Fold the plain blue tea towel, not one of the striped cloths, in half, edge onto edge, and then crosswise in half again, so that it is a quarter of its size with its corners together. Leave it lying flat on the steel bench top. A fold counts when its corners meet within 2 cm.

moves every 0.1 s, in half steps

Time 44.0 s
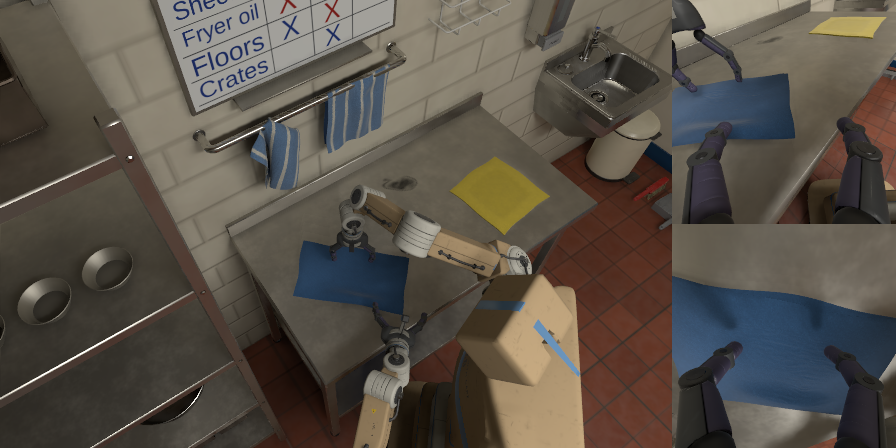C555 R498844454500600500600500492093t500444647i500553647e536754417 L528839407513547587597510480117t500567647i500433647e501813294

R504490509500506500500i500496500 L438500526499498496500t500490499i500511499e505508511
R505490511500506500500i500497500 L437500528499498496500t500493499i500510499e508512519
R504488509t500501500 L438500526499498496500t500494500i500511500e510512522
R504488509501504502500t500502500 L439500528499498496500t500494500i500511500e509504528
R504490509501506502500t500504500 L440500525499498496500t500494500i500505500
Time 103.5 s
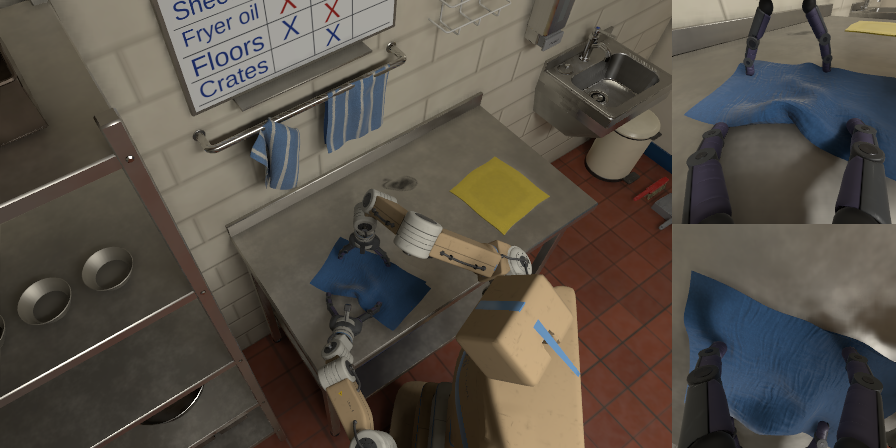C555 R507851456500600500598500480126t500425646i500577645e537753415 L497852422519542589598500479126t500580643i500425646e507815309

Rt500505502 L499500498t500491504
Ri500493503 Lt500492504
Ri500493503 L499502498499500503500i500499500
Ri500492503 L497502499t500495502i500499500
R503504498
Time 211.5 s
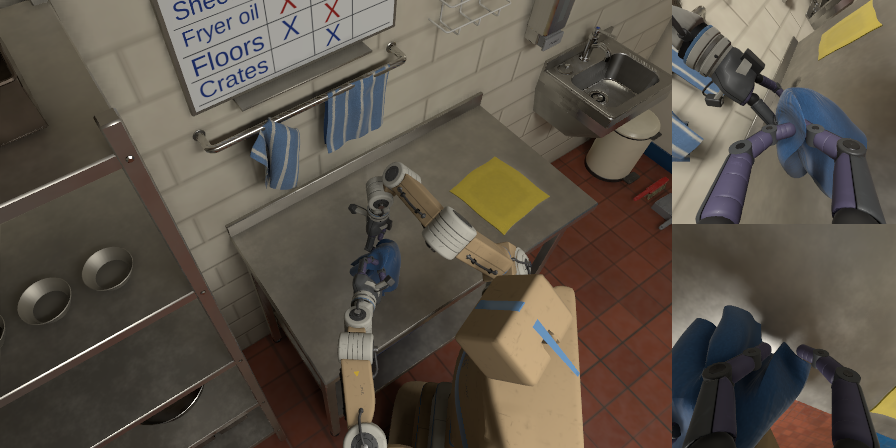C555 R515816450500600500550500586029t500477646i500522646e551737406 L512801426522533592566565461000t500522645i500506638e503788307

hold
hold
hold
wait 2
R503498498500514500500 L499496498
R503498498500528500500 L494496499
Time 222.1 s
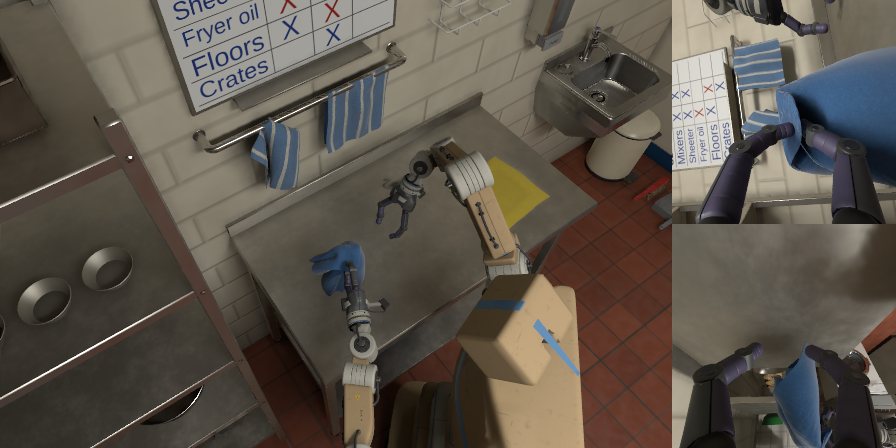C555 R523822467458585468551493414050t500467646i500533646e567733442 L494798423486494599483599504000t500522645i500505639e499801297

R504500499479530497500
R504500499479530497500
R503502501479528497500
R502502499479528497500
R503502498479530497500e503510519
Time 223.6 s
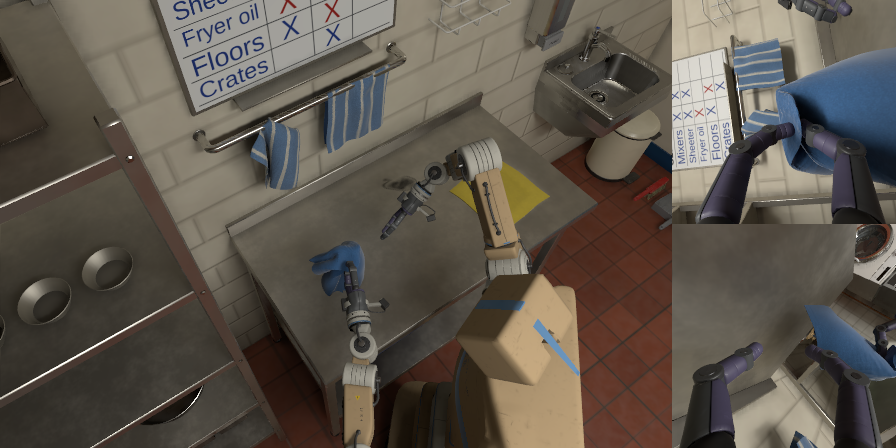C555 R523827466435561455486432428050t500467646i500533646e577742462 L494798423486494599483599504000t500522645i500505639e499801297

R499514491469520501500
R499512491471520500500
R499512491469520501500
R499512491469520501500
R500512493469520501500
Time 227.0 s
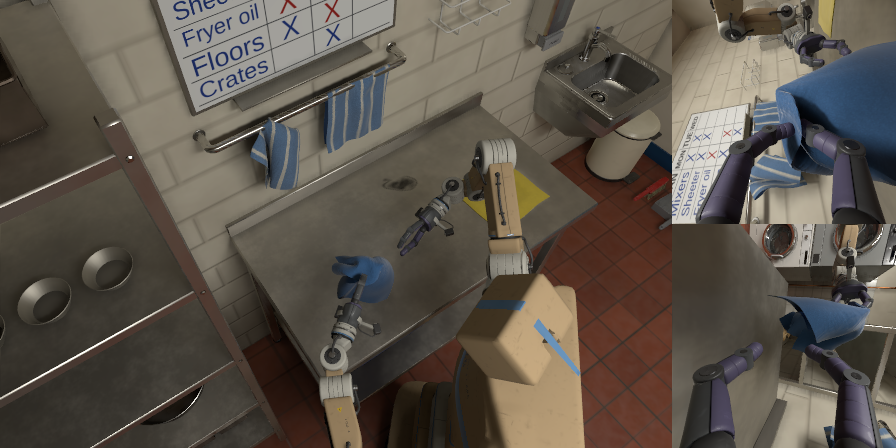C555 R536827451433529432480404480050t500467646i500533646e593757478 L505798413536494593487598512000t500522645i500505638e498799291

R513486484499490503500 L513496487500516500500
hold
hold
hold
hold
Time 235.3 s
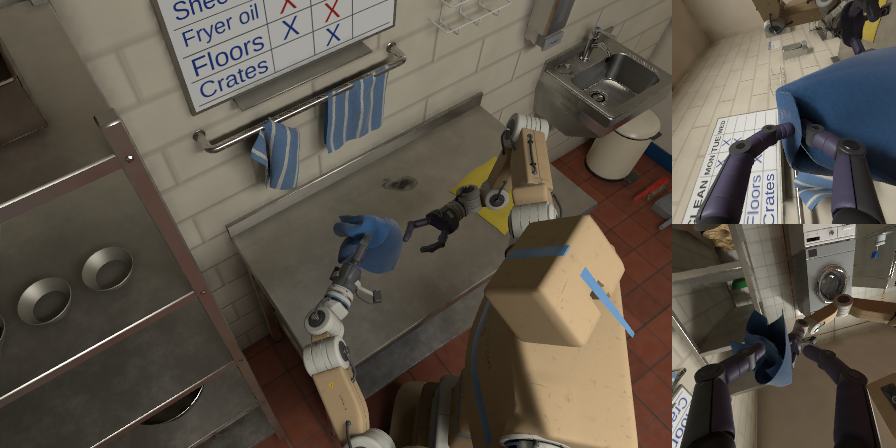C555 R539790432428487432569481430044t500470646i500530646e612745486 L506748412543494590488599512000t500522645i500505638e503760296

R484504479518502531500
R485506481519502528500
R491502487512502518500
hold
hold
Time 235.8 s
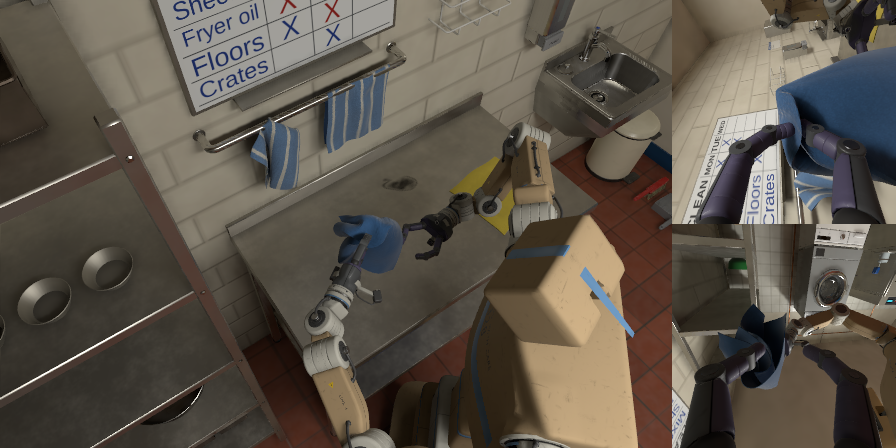C555 R536791430430482431570500428044t500470646i500530646e615753485 L506748412543494590488599512000t500522645i500505638e503760296

hold
R491496487
R482494476
R477494472
R477494472
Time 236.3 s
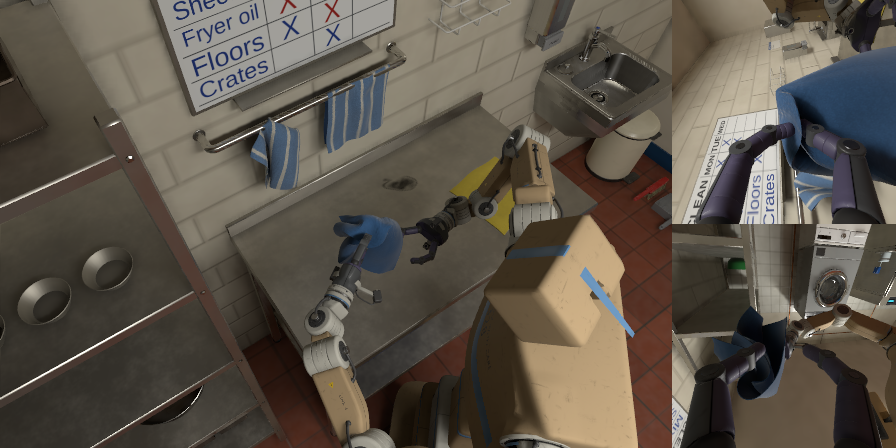C555 R532791425430482431570500428044t500470646i500530646e615755484 L506748412543494590488599512000t500522645i500505638e503760296

R477492472502500499500
R475492473
R475492473
R478494474
R488496482
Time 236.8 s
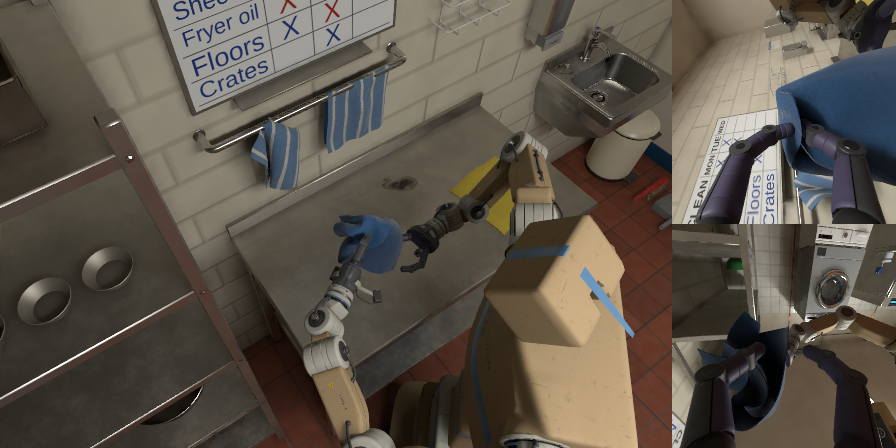C555 R525790419430482431570500429044t500470646i500530646e614761483 L506748412543494590488599512000t500522645i500505638e503760296

hold
hold
hold
R502496499t500505500i500495500
hold
R502496499t500505500i500495500
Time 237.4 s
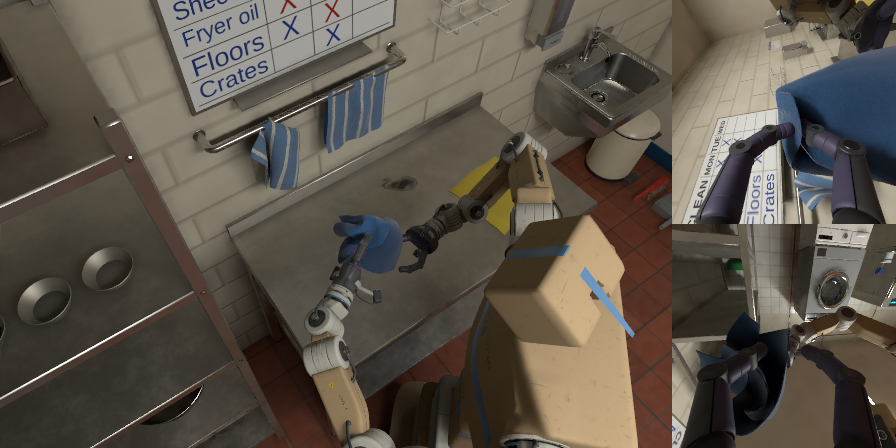C555 R525789419430483431570500428037t500473646i500527646e614761483 L506748412543494590488599512000t500522645i500505638e503760296

Rt500505500i500495500
Rt500504500i500495500
Rt500504500i500495500
Rt500504500i500495500
Rt500504500i500495500
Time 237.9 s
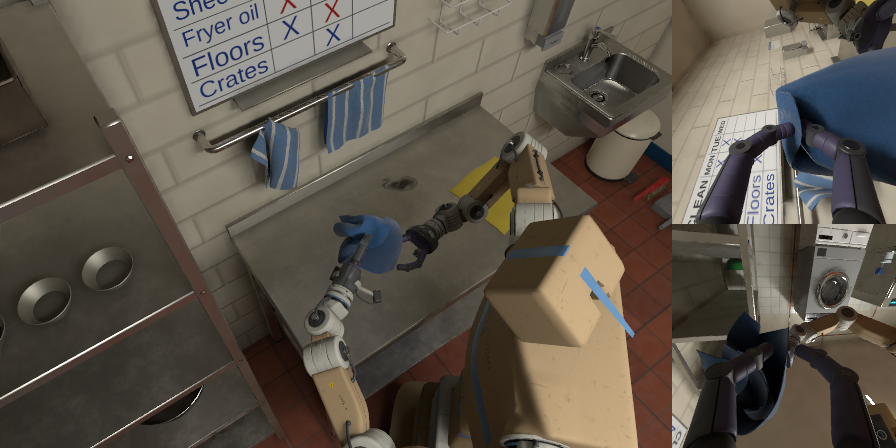C555 R525789419430483431570500428024t500480646i500520646e614761483 L506748412543494590488599512000t500522645i500505638e503760296

Rt500504500i500495500
Rt500504500i500495500
Rt500504500i500495500
Rt500504500i500495500
Rt500504500i500495500
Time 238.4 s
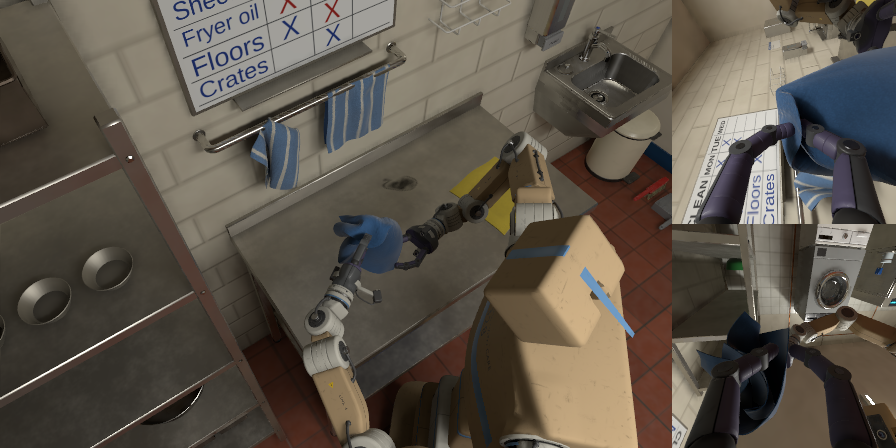C555 R525789419430483431570500428010t500486646i500513647e614761483 L506748412543494590488599512000t500522645i500505638e503760296

Rt500504500i500495500
Rt500504500i500495500
Rt500504500i500495500
Rt500504500i500495500
Rt500505500i500494500
Rt500506499i500493499
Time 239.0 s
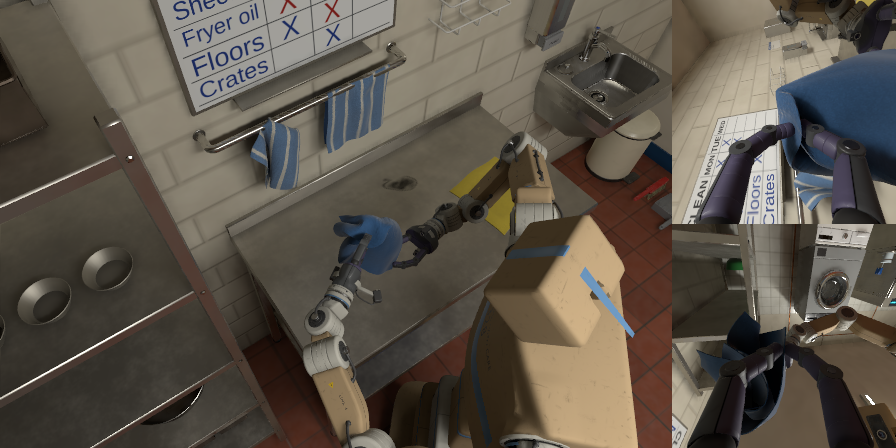C555 R525789419430483431570500428000t500491648i500508649e614761483 L506748412543494590488599512000t500522645i500505638e503760296

Rt500507497i500490496
Rt500518491i500474486
R503494498502498499500t500528484i500462474
R507482507511498491500t500531481i500458469 L501504494
R512470518519500482500t500530481 L500512493
R514464522523500477500 L499516491
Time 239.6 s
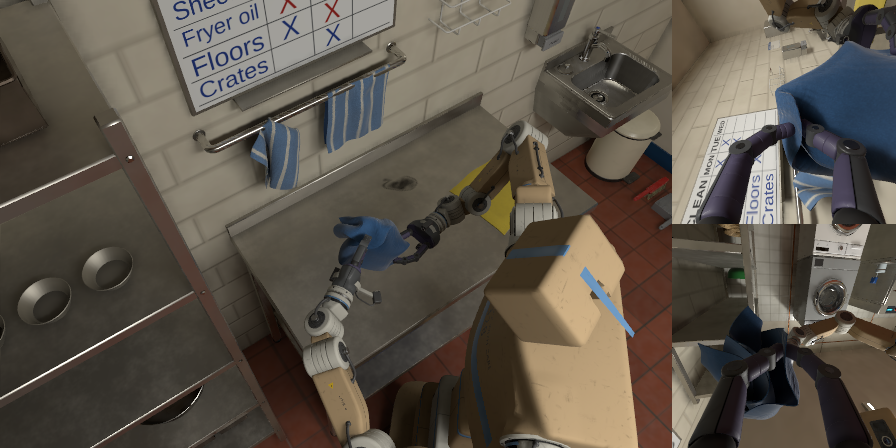C555 R526787421429493430570500429000t500494646i500505647e612749486 L506749411543494590488599512000t500522645i500505638e503760295

R514460522525500476500t500527483i500461471e443340497 L499518488
R515460519525500476500e434340477 L499518488
R515460519525500476500e437350455 L499516491
R514460522525500476500e447360439 L500516493
R513462520525500476500e454378427 L502516492
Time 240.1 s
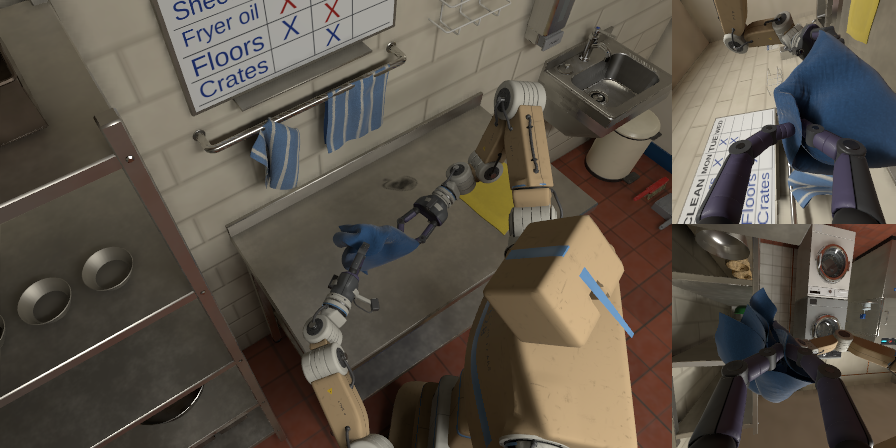C555 R529778428431525432570500429000t500494646i500505647e596707477 L505755410543494590488599512000t500522645i500505638e503763294

R512462518525500476500e458388415 L502518492
R508462516525500476500e457402403 L502518492
R502462511524500475500e456416395 L503518493
R497464502524500475500e456432390 L503518493
R492464498525500476500e453444385 L503518493
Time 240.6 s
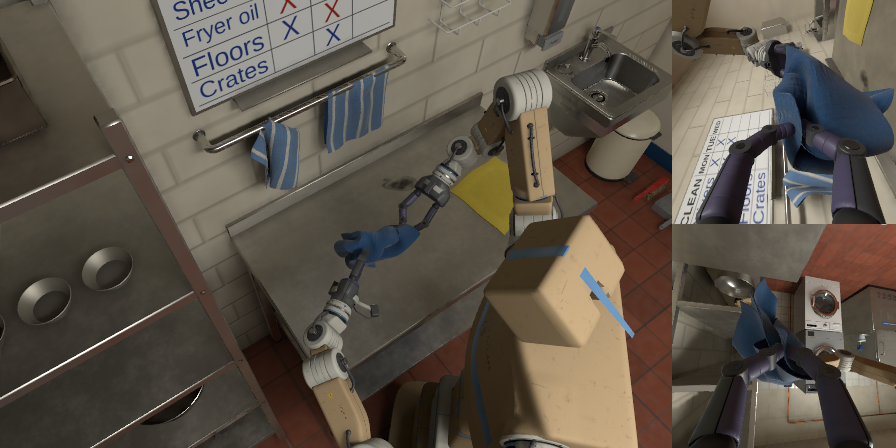C555 R530770432440555442570500428000t500494646i500505647e585681451 L505760408543494590488598512000t500522645i500505638e504766293

R488464493525500476500e452460381 L503518493
R487466492525500476500e453474382 L503518493
R486466493525500476500e459486388 L503518493
R487466492525498476500e472494401 L503516493
R487466492525500476500 L504518495
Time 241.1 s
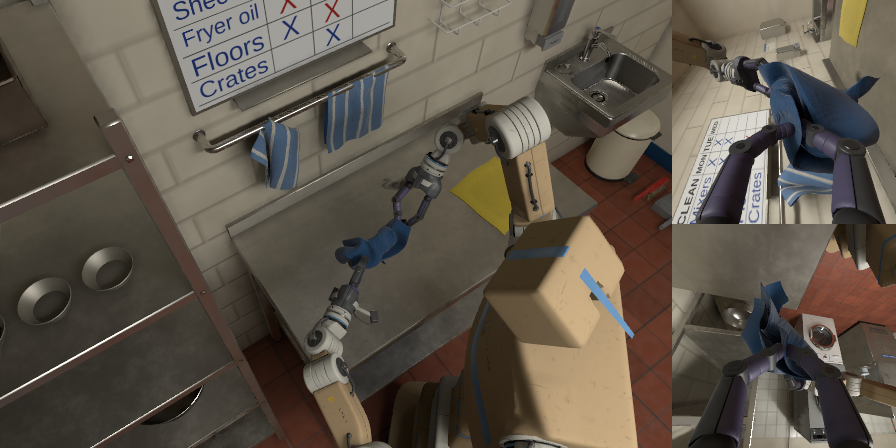C555 R527762432456579457570500429000t500494646i500505647e575674420 L505766407543494590488598512000t500522645i500505638e505768292

R486466493525502476500 L504518495
R486468493525500476500 L503518493
R486468493524500475500 L503518493
R486468493524500475500 L503518493
R486468493524500475500 L503516493
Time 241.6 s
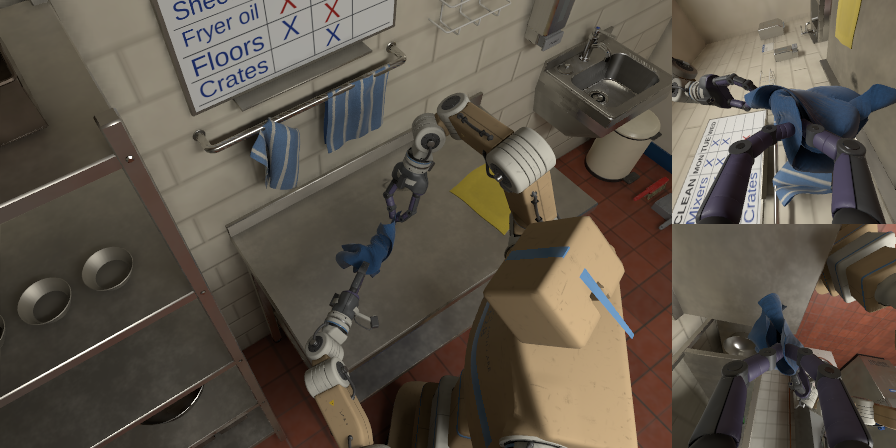C555 R523754431477595478570500428000t500494646i500505647e573676402 L505772407543494590488599512000t500522645i500505638e506771292

R487470492522500478500 L501516494
R494478494514500486500 L502510496
hold
hold
R503498501
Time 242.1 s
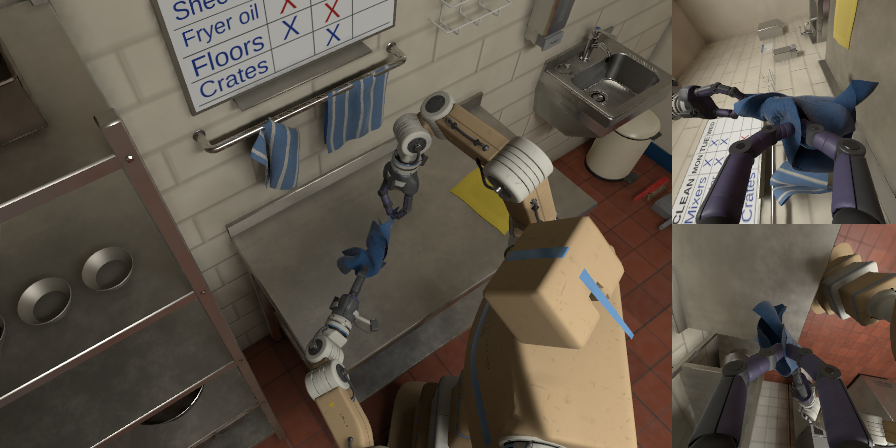C555 R521750430488598488570500428000t500494646i500505647e572677399 L505774406543494590488598513000t500522645i500505638e506772292

R502498499
hold
hold
hold
L503498498
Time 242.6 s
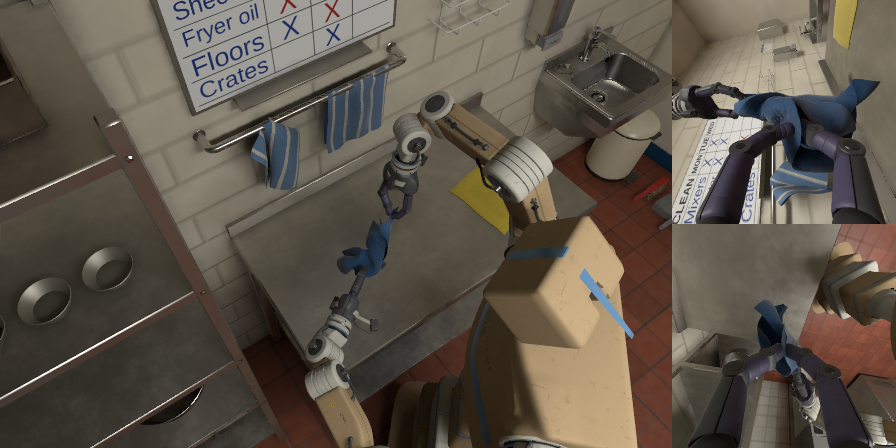C555 R521750430488598488570500428000t500494646i500505647e572677399 L505774406543494590488599512000t500522645i500505638e506772292

hold
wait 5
L503498498
L503500498t500481492i500511494
L502502496t500498498i500485505
L502502496t500514501i500462508
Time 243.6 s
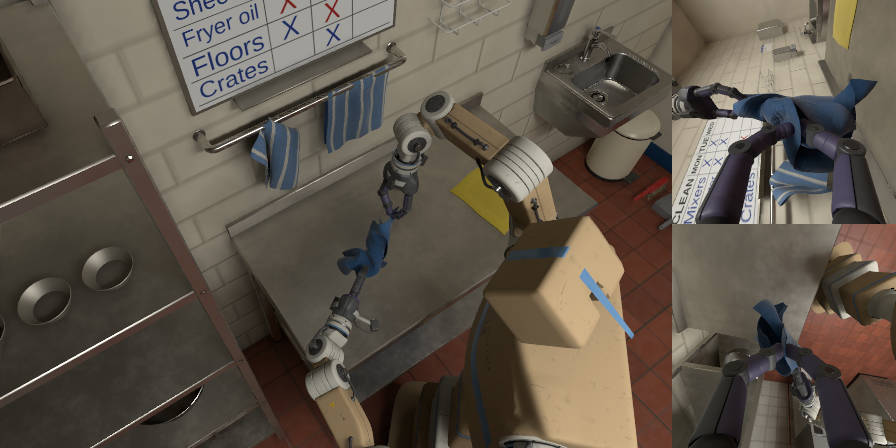C555 R521750430487598488570500428000t500494646i500505647e572677399 L505775406543494590488599512001t500521645i500504639e506772292

L503502498t500518501i500457508
L503502498t500518501i500462503
L503502498t500507500i500484500
L502502496t500501500i500496500
L498508489i500502500
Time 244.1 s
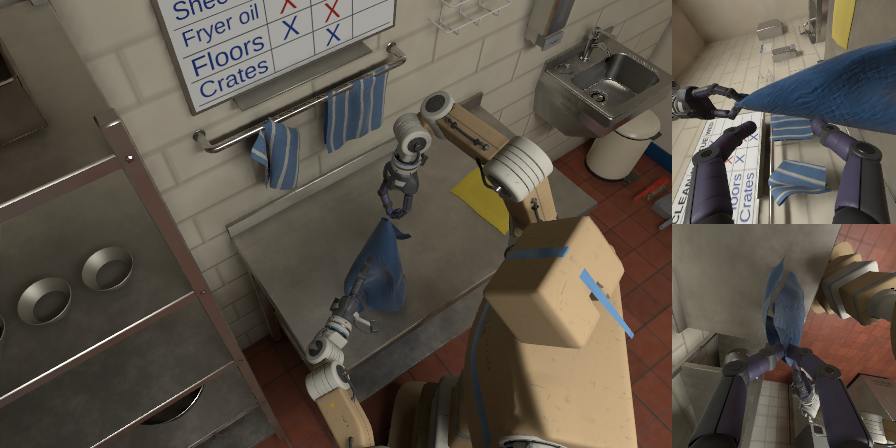C555 R521750430487598488570500428000t500494646i500505647e572677399 L505776406543494590488598512063t500540646i500460647e506773292

L495516482
L493520478
L492520477
L492518474
L492518469500498500500
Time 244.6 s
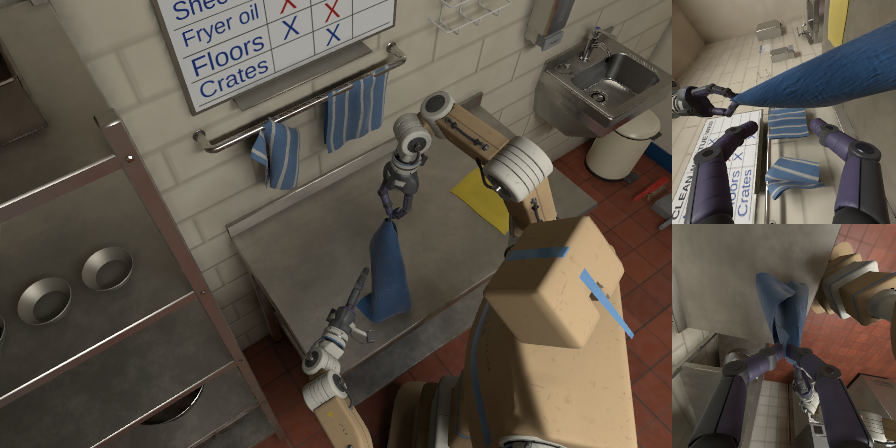C555 R521750430487598488570500428000t500494646i500505647e572677399 L503782401543494590488599512061t500539646i500461647e507774288

L490518463500494500500
L488518457501492502500
L488518453501492502500
L487516448500490500500
L486516447500490500500
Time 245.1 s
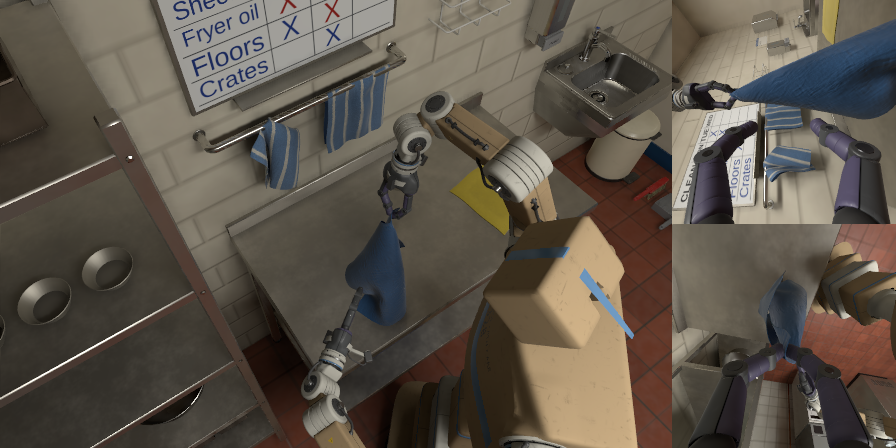C555 R521750430487598488570500428000t500494646i500505647e572677400 L499787390536494593487598511061t500539646i500461647e508779277

L485516445500490500500
L486518447500490500500
L486516449500490500500
L492508469500494500500
hold
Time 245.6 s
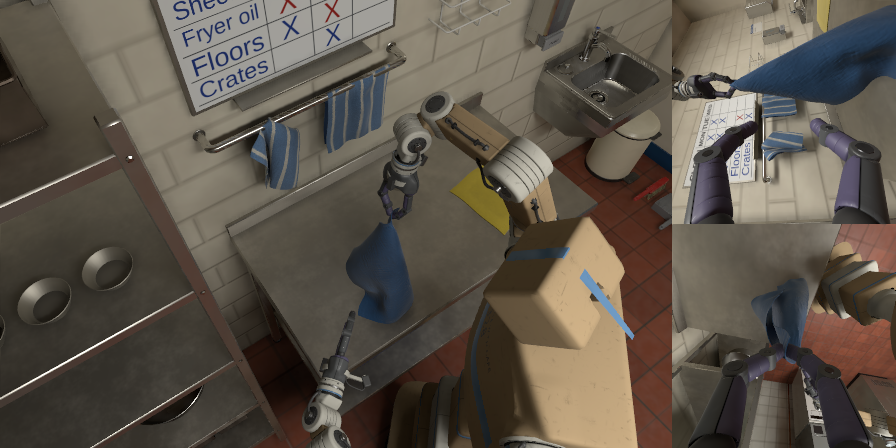C555 R521750430487598488570500428000t500494646i500505647e572677400 L494791377528494596486598510061t500539646i500461647e511782264

hold
hold
hold
hold
L503498501
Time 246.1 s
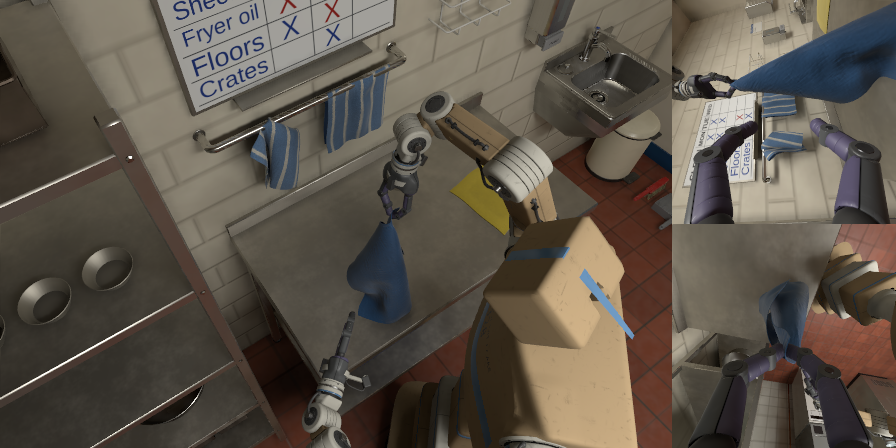C555 R521750430488598488570500428000t500494646i500505647e572677400 L494792378528494596486598510061t500539646i500461647e511782264

hold
hold
hold
hold
hold
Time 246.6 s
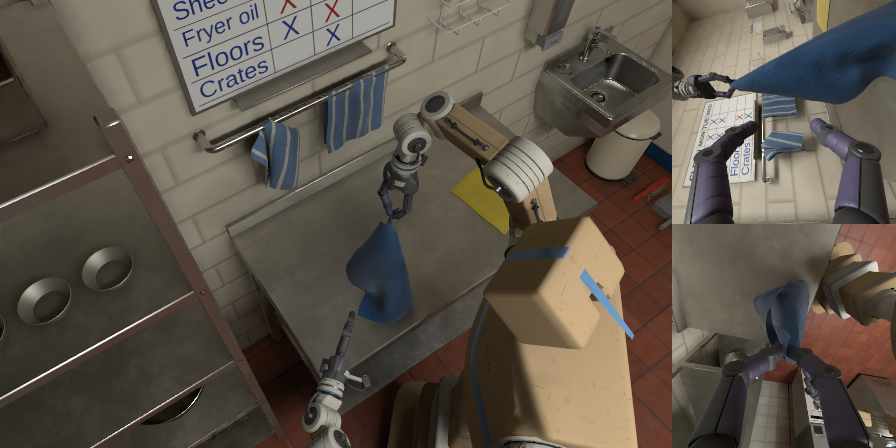C555 R521750430487598488570500428000t500494646i500505647e572677399 L494792378528494596486598510061t500539646i500461647e511782265

hold
hold
hold
hold
hold
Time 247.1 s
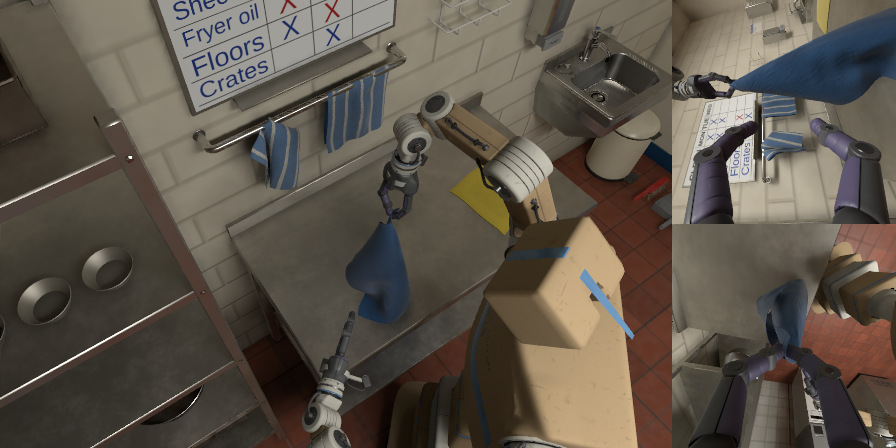C555 R521750430487598488570500428000t500494646i500505647e572677400 L494792378528494596486598510061t500539646i500461647e511782265

hold
hold
hold
hold
hold
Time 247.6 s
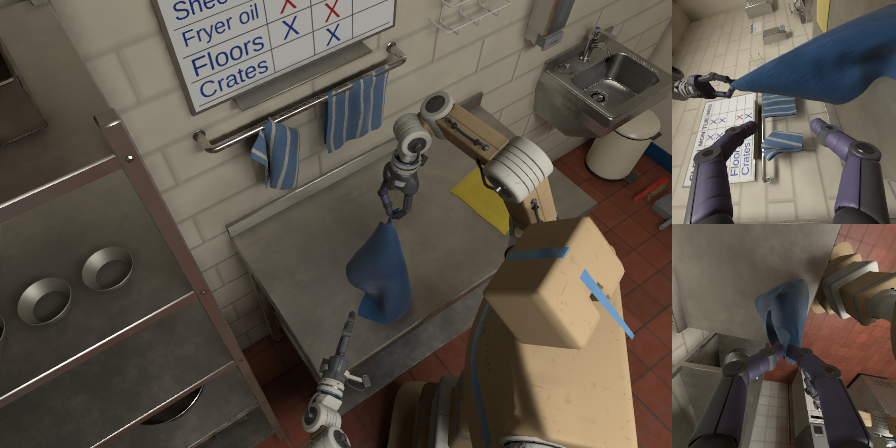C555 R521750430487598488570500428000t500494646i500505647e572677400 L494792378528494596486598510061t500539646i500461647e511782265

hold
hold
hold
hold
hold
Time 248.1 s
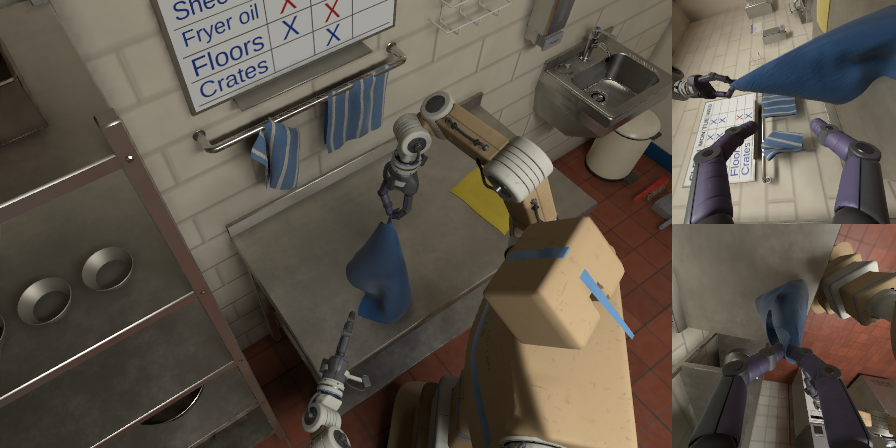C555 R521750430487598488570500428000t500494646i500505647e572677400 L494792378528494596486598510061t500539646i500461647e511782265

hold
hold
hold
hold
R503494501 L503494501
R503482501e499486503 L503482501e502490506
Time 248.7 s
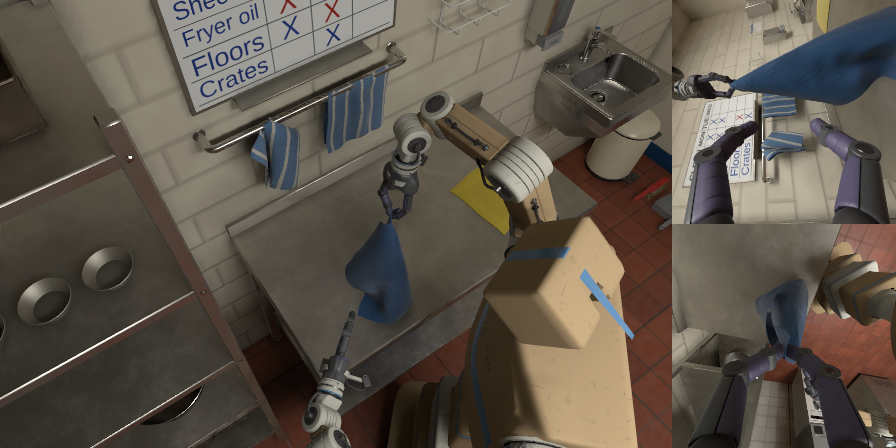C555 R521750430488598488570500428000t500494646i500505647e572677400 L494792378528494596486598510061t500539646i500461647e511782265

R503466498e498468501 L503466501e506478508
R504452499e498458504 L502452499e506468508
R504446499e500456507 L503446498e504464507
R503450501e500458507 L504448499e503464508
R502458499e496460505 L503456501e503464508
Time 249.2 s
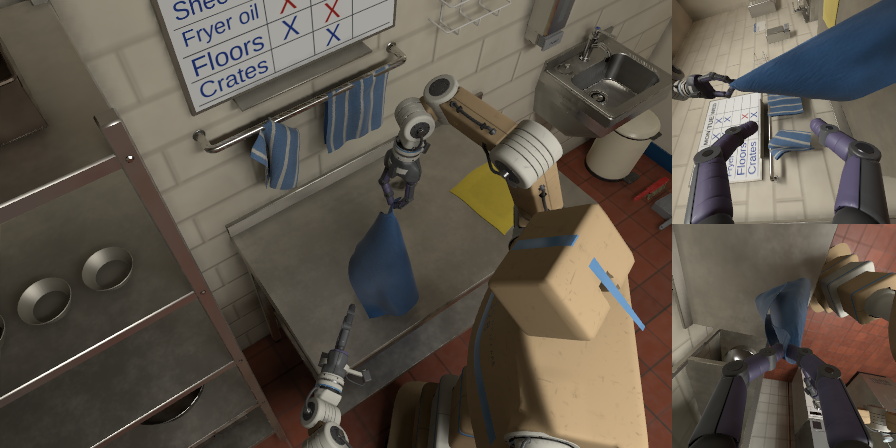C555 R521739430487598488570500428000t500494646i500505647e573666400 L494780378528494596486598510061t500539646i500461647e513775266

R502458499e495460503 L502456499e501464509
R503458501e495460503 L502458499e503464508
R503468501e492462498 L503466501e504466509
R503482501e491476497 Le502478511
Re493492500
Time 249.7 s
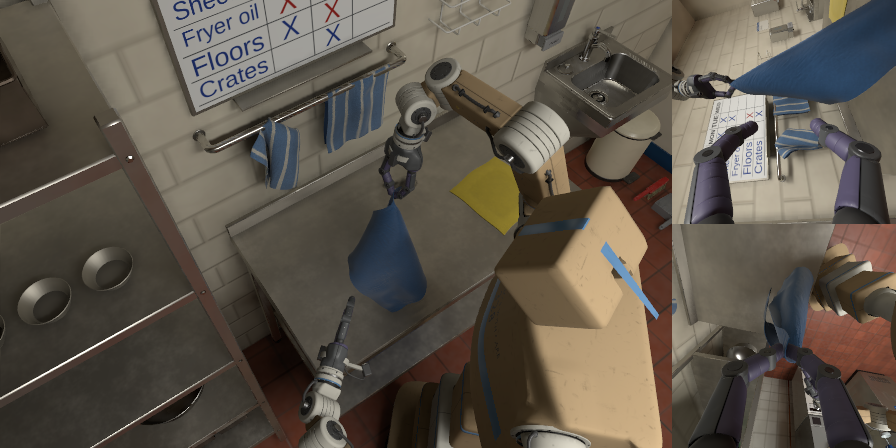C555 R521730430487598488570500428000t500494646i500505647e572657400 L494772378528494596486598510061t500539646i500461647e514767268

hold
hold
hold
hold
hold
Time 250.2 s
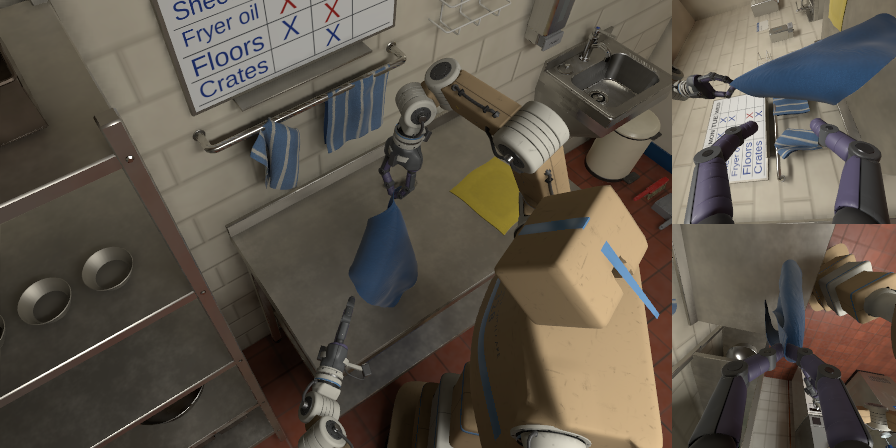C555 R521730430487598488570500428000t500494646i500505647e572657400 L494772378528494596486598510061t500539646i500461647e514767268

hold
R504498499504486502500
R504498499505470504500
R503496498505460504500
R502496499506454506500
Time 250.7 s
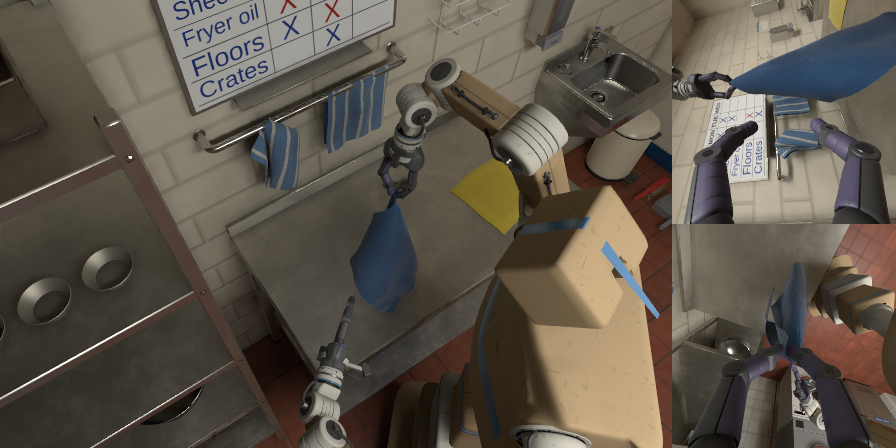C555 R521730430488599488582503442000t500494646i500505647e571657399 L494772378528494596486598510061t500539646i500461647e514766268

R503498501506450506500
R503498501504446507500
R503498501507442507500e493502504
R504498499508438509500e503498505
R504498499508436509500
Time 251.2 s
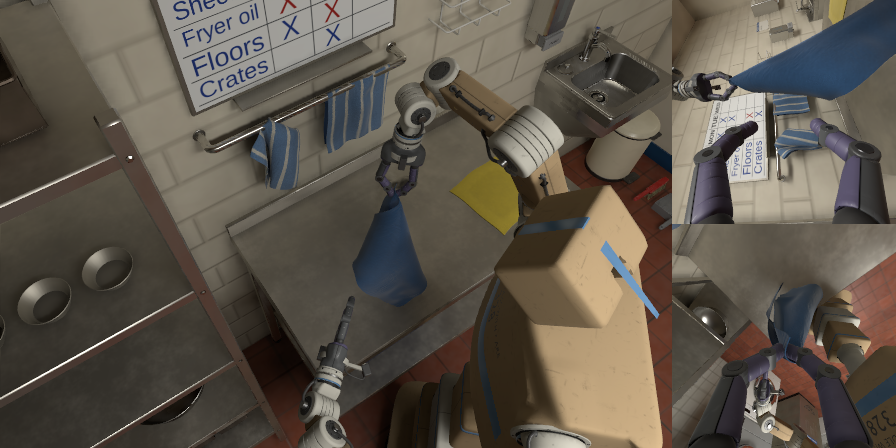C555 R521730430488599488599511490000t500495646i500505647e570658398 L494772378528494596486598510061t500539646i500461647e514767268

R503496498508432509500
R502498499508430509500e492502503
R503498501508428509500e503496508
R504498499508428509500
R504496499511426509500 L504496499
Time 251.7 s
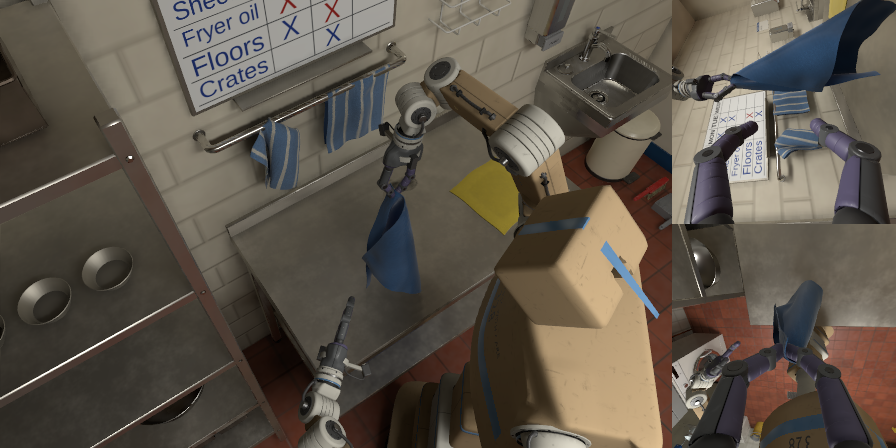C555 R521730430488598488584517552000t500495646i500505647e570658399 L494772378528494596486598510061t500539646i500461647e514766268

R503496501511424509500e497502502
R502498499509422511500e504496509
R504498499509422511500
R504498499509424511500
R503498501510424508500e497500507
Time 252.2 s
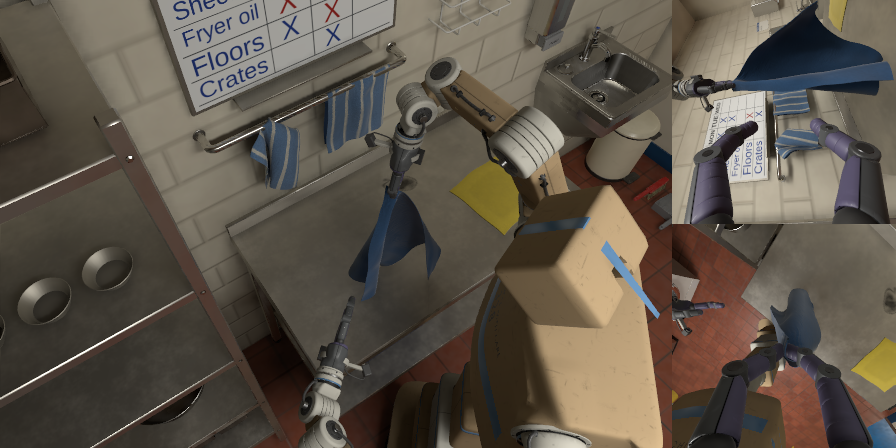C555 R521730430487598488528515595000t500495646i500505647e570658398 L494772378528494596486598510061t500539646i500461647e514766268

R502498499510424508500
R504496499509424511500e498500504
R504498499509426511500
R503498501508430509500e503498508
R502498499510430508500
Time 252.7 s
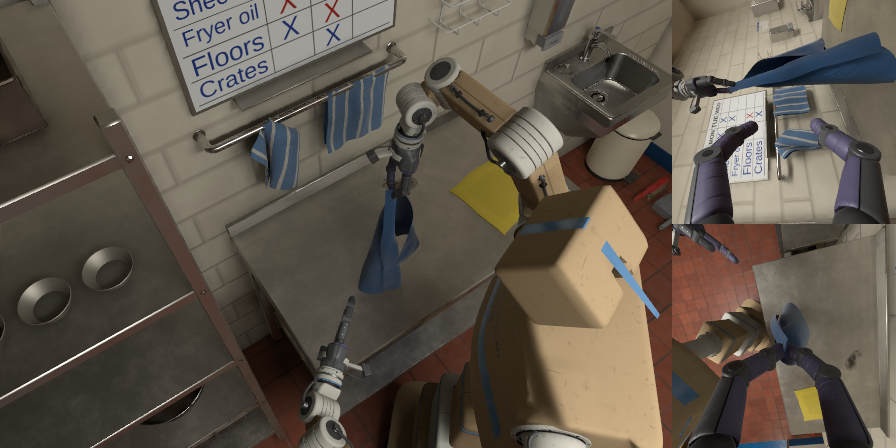C555 R521730430487598488461506592000t500495646i500505647e570658398 L494772378528494596486598510061t500539646i500461647e514767268

R503496501508434509500
R503498501507438507500e492502503
R504498499507440507500e503496508
R504498499507444507500
R504496499507450507500e498502504
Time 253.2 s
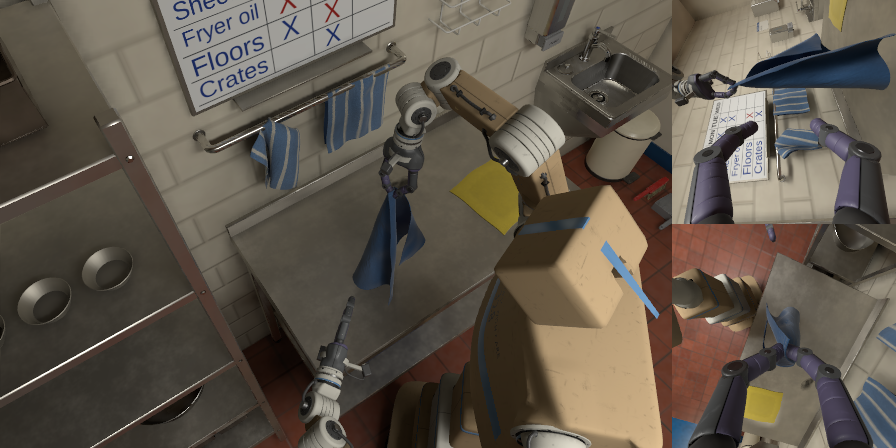C555 R521730430487598488418496557000t500495646i500505647e570658398 L494772378528494596486598510061t500539646i500461647e514766268

R502498499506452506500
R502498499506456506500
R503498501505464504500
R504498499502480503500
R504498499501492502500
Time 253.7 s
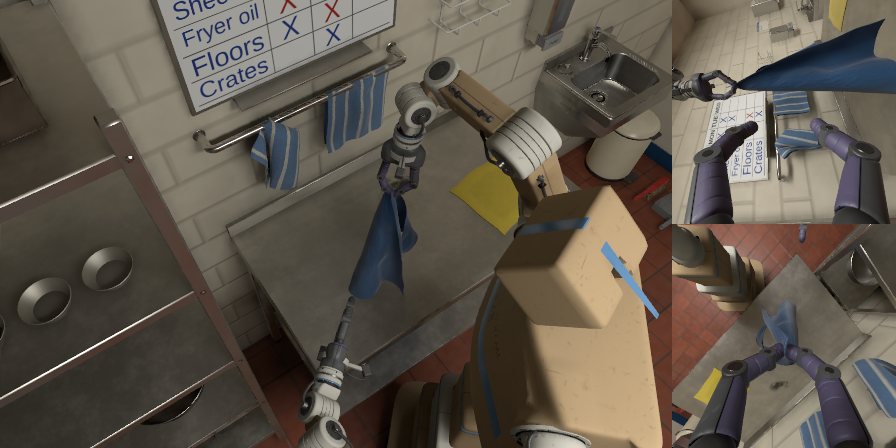C555 R521730430487598488404491525000t500495646i500505647e569658398 L494772378528494596486598510061t500539646i500461647e514767268

hold
hold
hold
hold
hold
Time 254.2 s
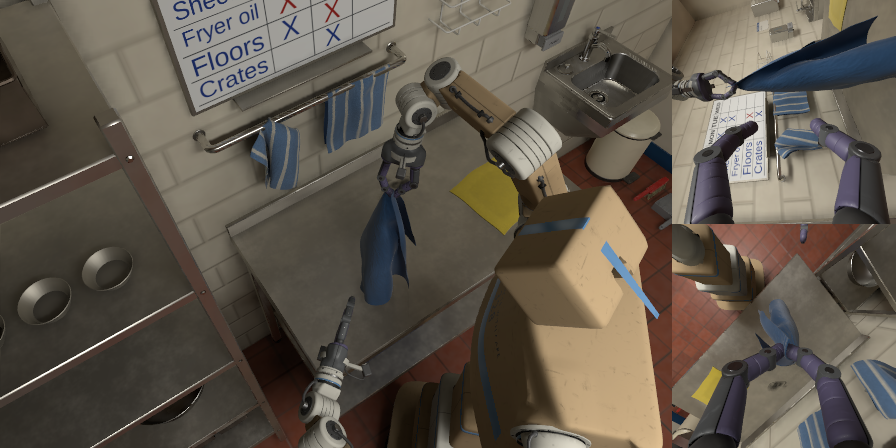C555 R521730430487598488403490524000t500495646i500505647e569659398 L494772378528494596486598510061t500539646i500461647e514767268

R504498502
hold
hold
hold
hold
